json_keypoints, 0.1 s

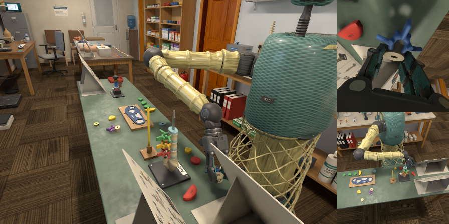R 610 74 803, 23 51 -83, -91 41 0, 42. Base. Camera 1103 365 1316, -57 -70 -44, -78 62 3
{"arm": {"points": [582.1, 12.6, 902.5, 637.8, 61.1, 803.0, 581.8, 86.6, 803.1]}, "base": [0.0, 0.0, 0.000]}

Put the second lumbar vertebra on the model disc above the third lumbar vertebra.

{"arm": {"points": [575.6, -0.8, 957.7, 627.4, 49.0, 858.2, 580.5, 71.1, 858.3]}}
